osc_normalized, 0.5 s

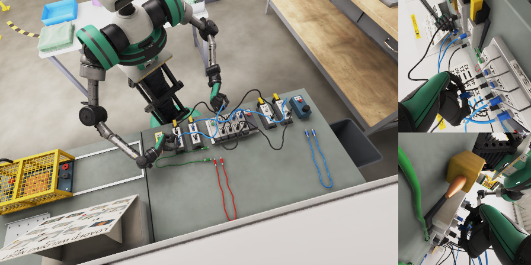R 472 -188 87, 56 80 -22, -82 57 -2, 1, tips 18 35 106, 18 57 108, 7 45 63, -10 43 56, -22 41 51. L 539 94 146, 94 4 -34, -4 100 -1, 2, tips 17 -34 106, 20 -57 108, 6 -45 63, -11 -43 56, -22 -42 51. Base. Camera 900 -344 992, -38 26 -89, 69 71 -9

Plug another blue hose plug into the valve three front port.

[-0.012, -0.018, -0.003, 0.000, 0.000, 0.000, 1.00, 0.000, 0.000, 0.000, 0.000, 0.000, 0.000, 0.000, 0.000, 0.000, 0.000, 0.000, 0.000, 0.000, 0.000, 0.000, 0.000, 0.000, 0.000, 0.000, 0.000, 0.000, 1.00, 0.000, 0.000, 0.000, 0.000, 0.000, 0.000, 0.000, 0.000, 0.000, 0.000, 0.000, 0.000, 0.000, 0.000, 0.000, 0.000, 0.000, 0.000]
